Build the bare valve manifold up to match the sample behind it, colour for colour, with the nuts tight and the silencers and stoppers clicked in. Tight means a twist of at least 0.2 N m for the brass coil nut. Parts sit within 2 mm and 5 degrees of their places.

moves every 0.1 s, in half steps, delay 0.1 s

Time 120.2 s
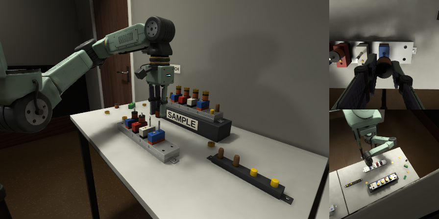C519 R495547380500600500565500424024e423501432

R500506503
hold
hold
hold
R500510500
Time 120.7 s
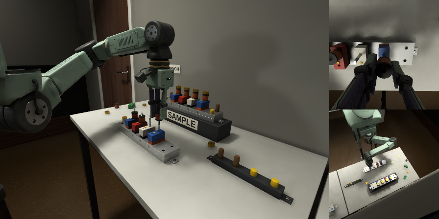C519 R495548381500600500565500424024e422501432

R498520499
R498518499
hold
hold
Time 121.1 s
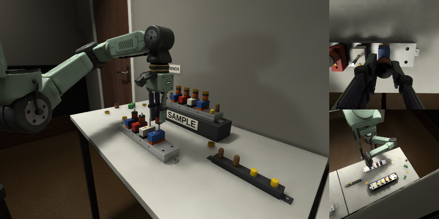C519 R495551381500600500565500424024e422503432

hold
R502514501
R502528501
R500522500
hold
